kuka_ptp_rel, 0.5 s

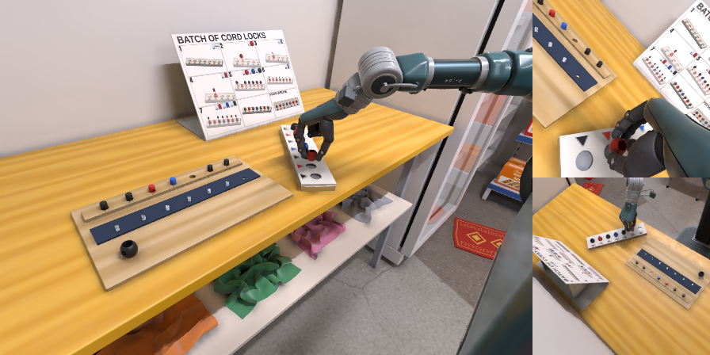R joints 116 81 -116 126 -110 57 -139, 473 -264 59, 0 1 -100, 98 17 0, 18, tips 15 28 124, 23 60 125, 6 63 125, -10 42 58, -22 41 52. Torso joints 530. Base. Camera 138 249 367, 57 -62 -53, -71 -70 4

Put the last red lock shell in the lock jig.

PTP_REL {A1 -1.42, A2 0.52, A3 -0.61, A4 0.03, A5 -1.86, A6 -1.48, A7 -0.09}
GRIP(3.5)
